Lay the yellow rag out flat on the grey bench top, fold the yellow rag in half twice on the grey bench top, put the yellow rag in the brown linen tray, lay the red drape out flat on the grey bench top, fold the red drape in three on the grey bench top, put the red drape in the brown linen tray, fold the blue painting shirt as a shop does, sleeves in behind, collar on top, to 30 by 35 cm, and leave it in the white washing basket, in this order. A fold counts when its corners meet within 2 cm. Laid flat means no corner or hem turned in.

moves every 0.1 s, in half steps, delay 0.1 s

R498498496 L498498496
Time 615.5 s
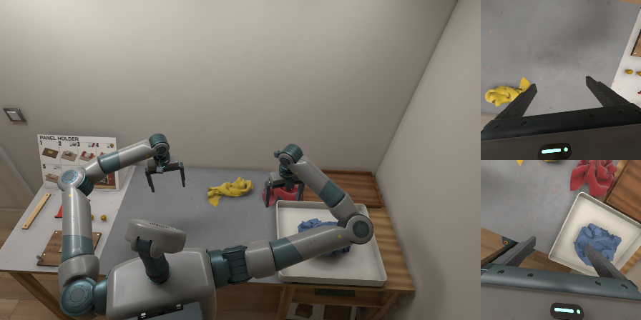C544 R547759454500600500597500525128e602730402 L421775486500600500403500476128e348721444

B500500495
B500500481
L500498497 B500500463
B500500448
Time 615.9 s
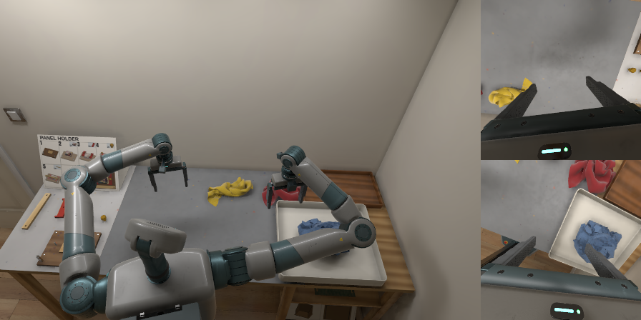C544 R553759448500600500598500519128e606730393 L428775487500600500402500481128e353721450

B500500440
B500500437
L496498499 B500500441
B500500450
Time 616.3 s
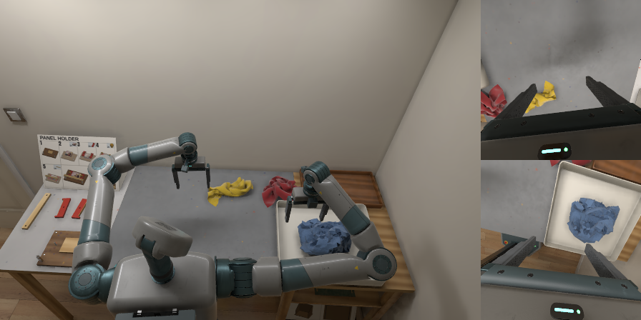C544 R571759427500600500600500501128e612730364 L455775488500600500400500499128e374721464

R497498497 B500500466
B500500484
hold
hold
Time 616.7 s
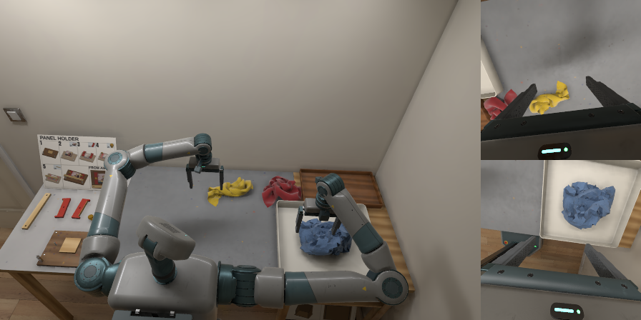C544 R576759419500600500600500495128e613730353 L464775487500600500400500505128e382721469

hold
hold
L500500500500494500460
L497502506500486500460
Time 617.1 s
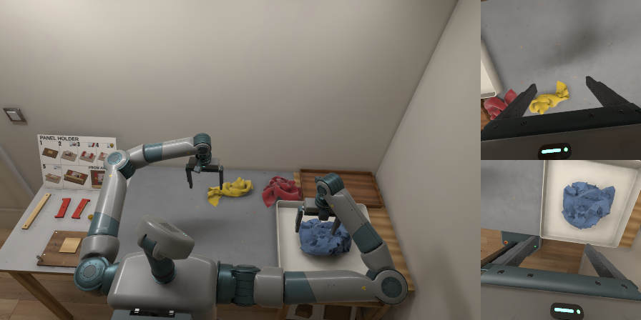C544 R576759419500600500600500495128e613730353 L464775487500600500400500505111e382721469

L498508511500474500460
L501512514500464500460
L502514515501458499460
L502516518501456499487
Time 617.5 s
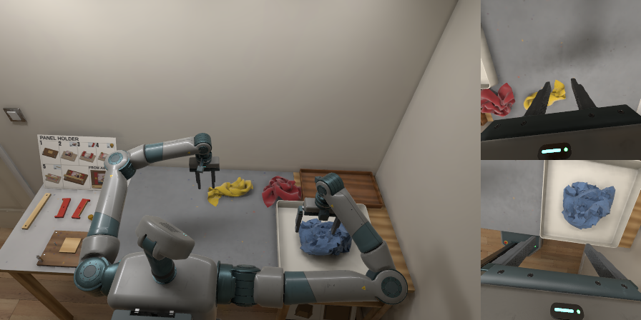C544 R576759419500600500600500495128e613730353 L464777489500600499400500490044e382722469

L502520518501456499500
L502522521500456500500
L502524521500456500500
L502526521500454500500
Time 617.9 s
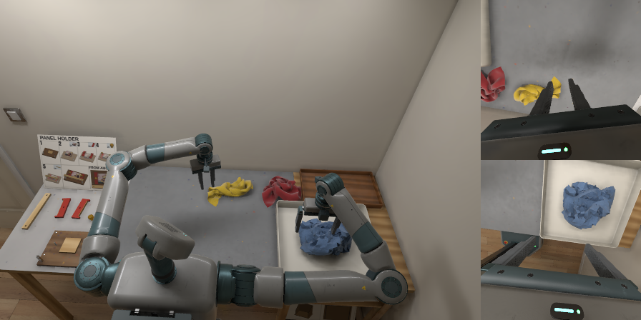C544 R576759419500600500600500495128e613730353 L465781493500600500407500463040e384724469

L501530520500454500500
L499532518501454499500
L499534518503456500500
L499536518503456500500
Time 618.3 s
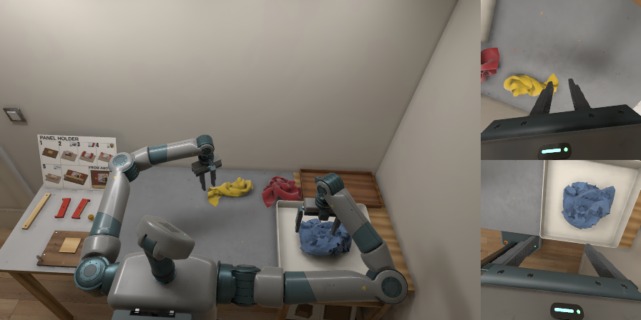C544 R576759419500600500600500495128e613730353 L466785496500600500418500443040e385725469

L502536518500456500500
L504538517500454500500
L504540517500454500500
L504542520501454499500
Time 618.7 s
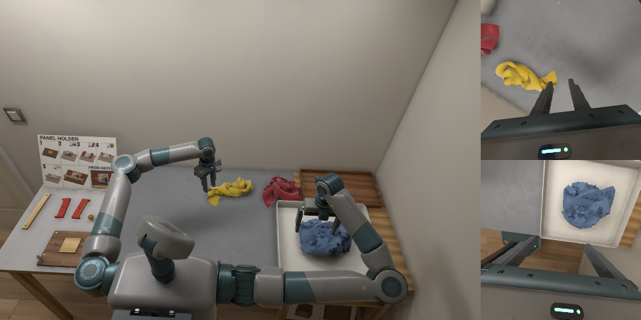C544 R576759419500600500600500495128e613730353 L466792500500600500435500424040e386729470

L504544520501456499500
L501544520501456499500
L499546518500456500500
L498546520500456500500
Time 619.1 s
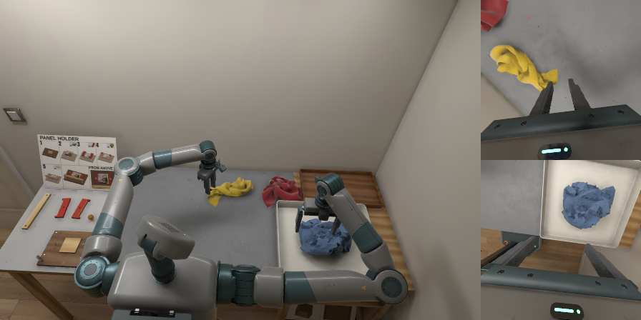C544 R576759419500600500600500495128e613730353 L467800503500600500459500409040e388734470

L499548518501454499500
L501548517503454500500
L502548515503454500500
L504550514500456500500
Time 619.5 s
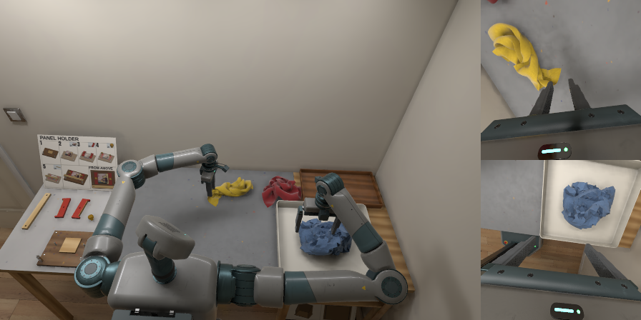C544 R576759419500600500600500495128e613730353 L467808507500600500484500401040e390738471

L505556513500456500500
L505560515500456500500
L506564517501456499500
L505562515501456499500
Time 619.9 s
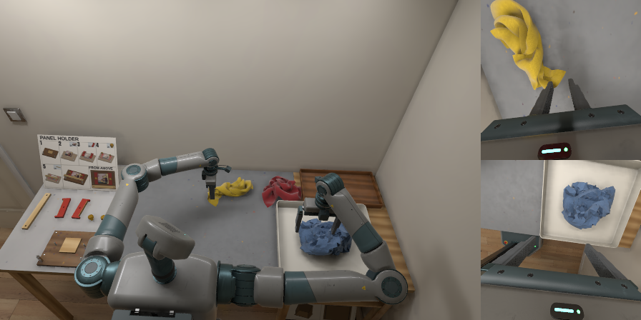C544 R576759419500600500600500495128e613730353 L468818509500600500509500400040e393744470

L503552511501464499500
L502538507501474499500
L499520504
hold
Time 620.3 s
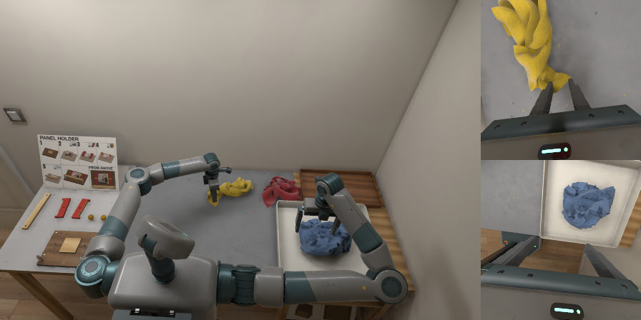C544 R576759419500600500600500495128e613730353 L469825511500600500526500403040e394748470

L499502499501498501500
hold
hold
hold
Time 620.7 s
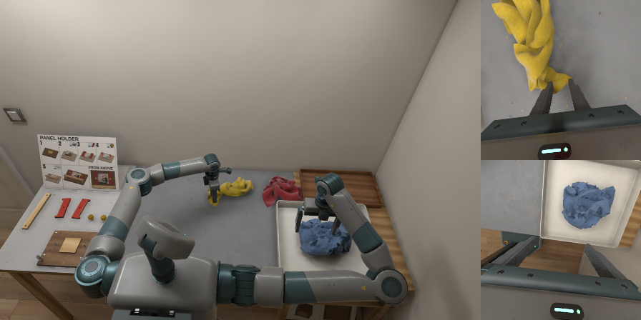C544 R576759419500600500600500495128e613730353 L469826511500600500527501404040e395749470

hold
L497496497
hold
L496494496
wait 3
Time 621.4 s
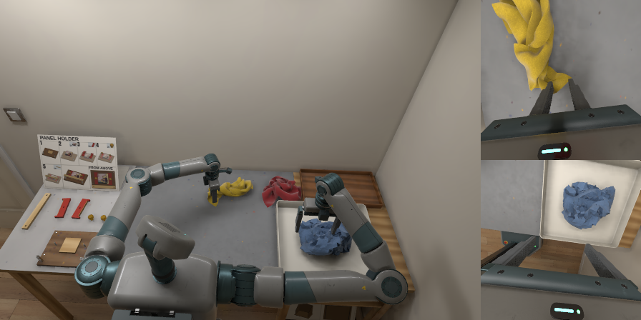C544 R576759419500600500600500495128e613730353 L469826511500600501526501404040e394748470

L500502497
L500508497
L498518496499500499500
L496526496
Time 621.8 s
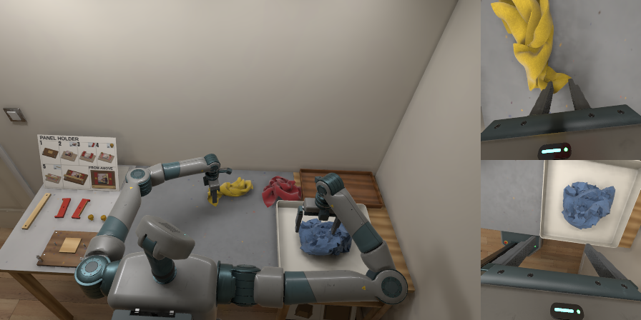C544 R576759419500600500600500495128e613730353 L469827511500600500526500404040e395749470

L496530496
L497530494
L498524496
L498516496
